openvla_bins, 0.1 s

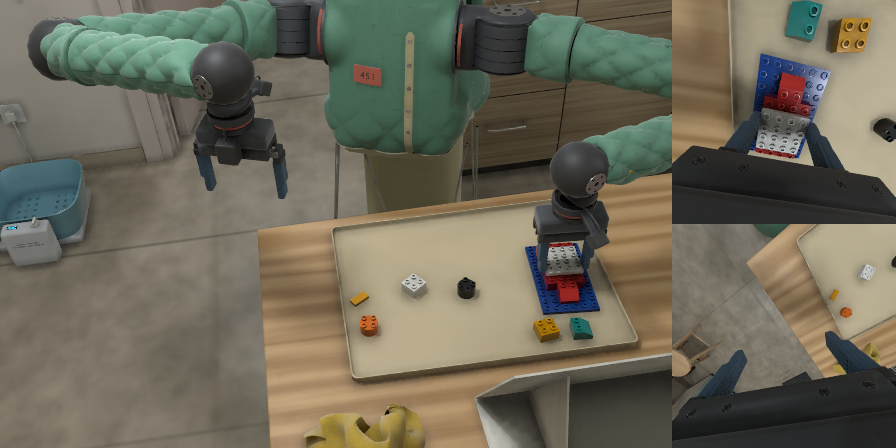R -143 -61 1258, 8 72 69, 97 12 -23, 110. L 395 67 1374, 8 73 68, -100 7 4, 63. Camera 1067, -8 -73 -68

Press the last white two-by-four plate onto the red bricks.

128 128 128 128 128 128 255 128 128 129 128 128 128 124
